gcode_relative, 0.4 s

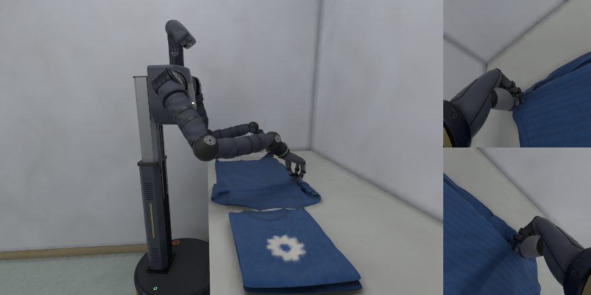R 612 -159 67, 10 3 -99, 95 29 11, 0, tips 16 40 125, 22 52 126, 3 50 125, -12 47 122, -27 49 109. L 562 302 49, 10 3 -99, -95 -29 -11, 0, tips 15 -37 125, 21 -51 126, 2 -51 127, -13 -47 122, -28 -49 110. Base. Camera 378 -1178 447, -9 97 -23, 100 9 -2

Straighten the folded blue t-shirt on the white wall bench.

T1 G91 G1 X-1.4 Y2.7 Z-27.4 A0.1 B0.1 C-3.5 S0.0
T2 G91 G1 X1.7 Y-7.5 Z-14.6
